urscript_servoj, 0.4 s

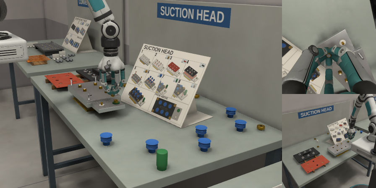R joints 24 35 119 -1 25 -113, 470 -183 118, 0 -1 -100, 1 100 -1, 11, tips 0 -13 147, 12 -4 147, 7 11 147, -8 11 147, -14 -4 146. Torso joints 783. Base. Camera -127 -1330 526, 51 80 -31, 84 -54 0
servoj([0.4181, 0.6108, 2.0806, -0.0124, 0.4420, -1.9690])
rq_move(238)
set_thumb([0.000, -0.013, 0.147])
set_index([0.012, -0.004, 0.147])
set_middle([0.007, 0.011, 0.147])
set_ring([-0.008, 0.011, 0.147])
set_little([-0.014, -0.004, 0.146])
set_torso([0.783])
set_base([0.000, 0.000, 0.0000])

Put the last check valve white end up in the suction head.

servoj([0.2050, 0.4720, 2.2782, -0.0018, 0.3887, -1.7664])
rq_move(255)
set_thumb([0.000, -0.002, 0.141])
set_index([-0.004, 0.001, 0.137])
set_middle([-0.002, -0.002, 0.138])
set_ring([0.002, -0.003, 0.137])
set_little([0.000, -0.001, 0.138])
